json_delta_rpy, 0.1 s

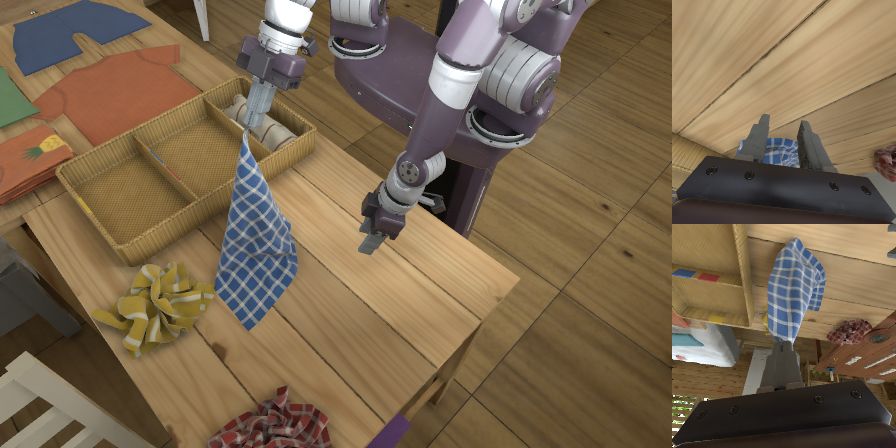R 421 -81 326, 53 0 -85, -29 94 -18, 2. L 331 116 87, 24 -25 -94, 74 67 2, 40. Base. Camera 743 462 831, -42 -44 -79, -72 69 -1

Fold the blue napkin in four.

{"right": {"grip": 0.00}, "left": {"position": {"x": -0.8, "y": -2.5, "z": 0.5}, "rotation": {"roll": -0.4, "pitch": 0.2, "yaw": 0.7}}}
